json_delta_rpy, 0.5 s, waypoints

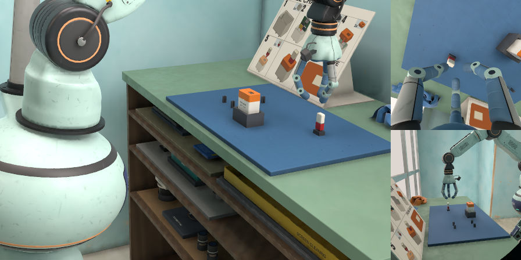R 571 82 113, -1 0 -100, -8 100 0, 32, tips 0 -25 146, 21 12 146, -20 12 146. Base. Camera -215 -1085 545, 35 86 -36, 93 -37 2

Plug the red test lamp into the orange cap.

{"arm": {"position": {"x": 11.7, "y": -12.2, "z": -21.2}, "rotation": {"roll": 0.4, "pitch": -0.2, "yaw": 0.5}, "grip": 0.21, "thumb": {"thumb_x": 0.0, "thumb_y": 1.3, "thumb_z": 1.1}, "index": {"index_x": -1.0, "index_y": -0.9, "index_z": 0.0}, "middle": {"middle_x": 0.4, "middle_y": -0.2, "middle_z": 1.0}}, "base": {"forward": -0.4, "left": 0.0, "turn_left": 0.0}}
